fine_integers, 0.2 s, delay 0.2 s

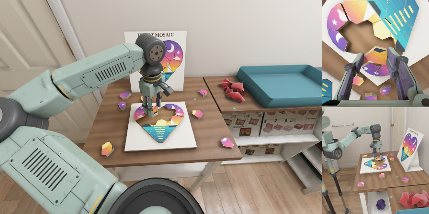R 611 -11 928, 1 0 -100, -72 69 -1, 51. Base. Head -5 46. Camera 236 -7 1317, 69 -6 -72, -9 -100 0
61113,-1075,92846,-12258,28805,-98,5134,0,0,0,-905,8006

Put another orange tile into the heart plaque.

58860,3512,91715,-10393,29650,91,4705,-7,1,-1,-927,8001
